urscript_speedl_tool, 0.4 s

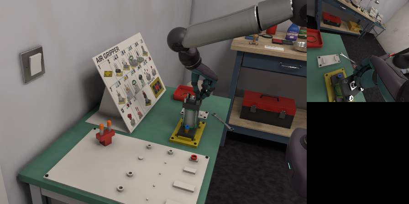R 194 438 931, 0 100 0, 94 0 35, 1, tips 13 39 124, 24 55 125, 6 55 124, -10 42 56, -22 42 51. Base. Camera 588, 3 46 89, 100 -6 0

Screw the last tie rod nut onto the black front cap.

speedl(in_tool([0.000, -0.002, -0.001, 0.01, -0.01, 0.51]), a=5)
rq_move(240)
set_thumb([-0.003, -0.034, 0.009])
set_index([0.003, 0.019, 0.004])
set_middle([-0.001, 0.019, 0.005])
set_ring([0.000, -0.004, 0.001])
set_little([0.000, 0.000, 0.000])
set_base([0.000, 0.000, 0.000])
